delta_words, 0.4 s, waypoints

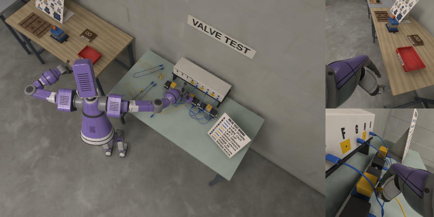R 293 2088 1029, 5 96 28, 78 14 -61, 1, tips 11 36 123, 16 60 125, 7 44 67, -10 42 59. L -758 1954 1241, 57 79 24, 77 -42 -47, 13, tips 15 -27 124, 15 -67 125, 7 -43 74, -10 -40 66. Base. Camera 2198, 2 91 41, 100 -2 0

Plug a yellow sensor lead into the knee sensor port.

R left 5 down 1 near 9 ccw 2 open 11t505492502i500505500m499500504r500499507 L right 0 open 1t500500500i500500500m500499500r500500500 B500500500
